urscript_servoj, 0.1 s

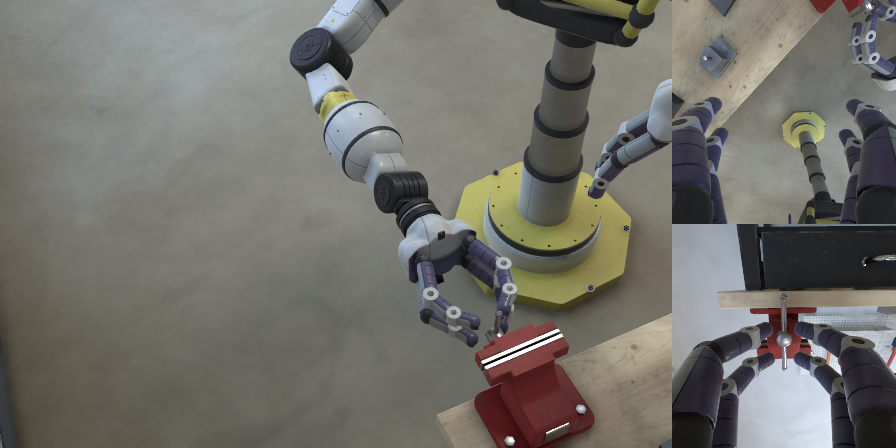R joints 63 15 -72 79 -142 4 114, 927 213 147, 54 84 1, -84 54 0, 35, tips 29 -30 234, 29 30 235, -29 30 235, -29 -30 235. L joints 110 47 -78 91 -75 115 -30, 676 410 355, 0 0 -100, 19 -98 0, 202, tips 29 117 235, 29 -117 234, -29 -117 234, -29 117 234. Torso joints 530. Camera 1630 492 1377, -48 -40 -78, -56 83 -8
servoj([1.1021, 0.2658, -1.2639, 1.3801, -2.4718, 0.0703, 1.9894]) # right
rq_move(211) # right
set_thumb([0.029, -0.030, 0.234]) # right
set_index([0.029, 0.030, 0.235]) # right
set_middle([-0.029, 0.030, 0.235]) # right
set_ring([-0.029, -0.030, 0.235]) # right
servoj([1.9162, 0.8178, -1.3653, 1.5832, -1.3070, 2.0155, -0.5287]) # left
rq_move(0) # left
set_thumb([0.029, 0.117, 0.235]) # left
set_index([0.029, -0.117, 0.234]) # left
set_middle([-0.029, -0.117, 0.234]) # left
set_ring([-0.029, 0.117, 0.234]) # left
set_torso([0.530])

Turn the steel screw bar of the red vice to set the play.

servoj([1.1006, 0.2275, -1.2482, 1.3362, -2.3500, 0.0787, 1.8500]) # right
rq_move(210) # right
set_index([0.029, 0.031, 0.235]) # right
set_middle([-0.029, 0.031, 0.235]) # right
set_ring([-0.029, -0.031, 0.235]) # right
servoj([1.9177, 0.8173, -1.3643, 1.5820, -1.3063, 2.0161, -0.5293]) # left
set_torso([0.529])
